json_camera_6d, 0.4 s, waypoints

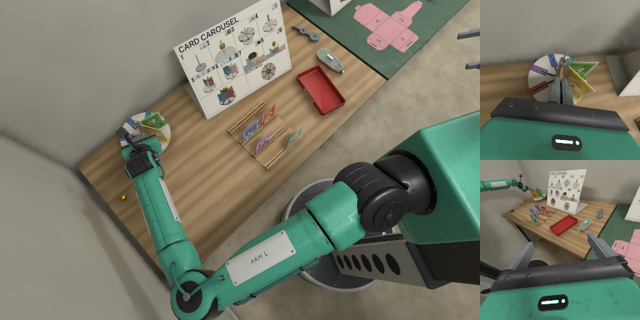R 710 -344 889, -94 7 35, 7 -93 37, 110. L -332 -77 953, -31 -46 83, 91 -39 13, 2. Base. Camera 1767, 0 -32 -95
{"right": {"position": [0.710, -0.344, 0.889], "rotation": [-0.346, -0.372, -0.861, 0.073, -0.926, 0.371], "gripper": 0.110}, "left": {"position": [-0.332, -0.077, 0.953], "rotation": [-0.263, -0.798, -0.542, 0.913, -0.388, 0.129], "gripper": 0.002}, "base": [0.000, 0.000, 0.000]}

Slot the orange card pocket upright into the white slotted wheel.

{"right": {"position": [0.710, -0.343, 0.889], "rotation": [-0.346, -0.371, -0.862, 0.073, -0.926, 0.370], "gripper": 0.110}, "left": {"position": [-0.319, -0.082, 0.956], "rotation": [-0.419, -0.707, -0.570, 0.767, -0.611, 0.194], "gripper": 0.000}, "base": [0.000, 0.000, 0.001]}
